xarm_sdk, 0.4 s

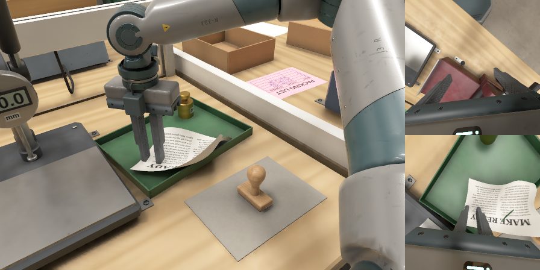R 414 -590 16, 0 0 -100, -99 11 0, 22. L 677 -79 245, 0 0 -100, 0 100 0, 128. Camera 213 -121 409, 16 -81 -57, -98 -17 -3
right.set_servo_cartesian([414.1, -590.4, 16.0, -179.7, 0.0, -96.4])
right.set_gripper_position(146)
left.set_servo_cartesian([677.4, -78.8, 245.0, 179.9, -0.2, -179.9])
left.set_gripper_position(850)

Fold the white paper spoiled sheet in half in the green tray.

right.set_servo_cartesian([393.8, -570.1, 11.8, -179.8, 0.1, -91.5])
right.set_gripper_position(147)
left.set_servo_cartesian([677.6, -79.3, 245.0, 179.9, -0.2, -179.9])
